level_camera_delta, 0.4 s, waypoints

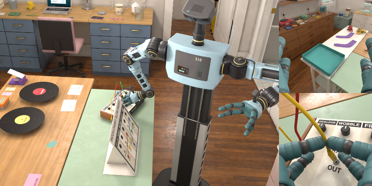R -99 1269 1829, -90 43 -3, 9 26 96, 0, tips 19 -7 110, 19 9 110, -19 28 131, -19 -26 131. L 386 743 965, -81 15 -56, -57 0 82, 112, tips 19 66 131, 19 -66 131, -19 -66 131, -19 66 131. Base. Camera 1374, 1 54 84, 100 -2 0

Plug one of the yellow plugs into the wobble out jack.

R501508500501500499500t500505497i500494496m500500500r500500500 L499500500500500500500 B500500500
